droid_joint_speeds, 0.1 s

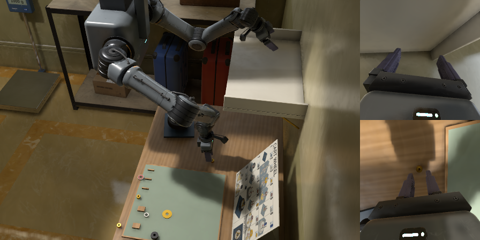R joints 77 27 -126 94 -45 -21 -26, 425 -166 40, 13 0 -99, 0 -100 0, 32. L joints 46 12 -18 97 -27 -107 41, 662 243 462, 59 38 -71, -22 92 31, 94. Torso joints 618. Base. Camera 529 -1406 1459, -14 71 -69, 98 18 -2

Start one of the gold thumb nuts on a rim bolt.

[-0.05, -0.07, 0.01, -0.25, 0.05, 0.12, -0.12, 0.66, 0.00, 0.00, 0.00, 0.00, 0.00, 0.00, 0.00, 0.00, 0.000, 0.000, 0.000, 0.00]
